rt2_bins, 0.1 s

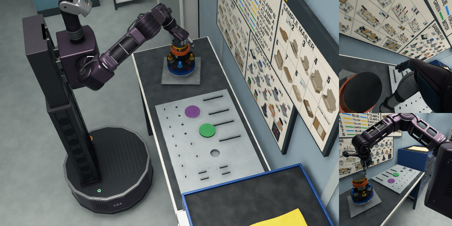R 515 28 239, 0 0 -100, 77 -64 0, 81, tips 12 -11 103, 20 89 104, 5 89 106, -8 34 55, -18 33 50. Base. Camera 131 -1399 1577, 12 61 -78, 96 -28 -7

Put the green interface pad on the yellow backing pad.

0 127 113 127 128 128 131 0 128 128 128 128 128 128 128 128 128 128 128 128 128 128 128 128 128 128
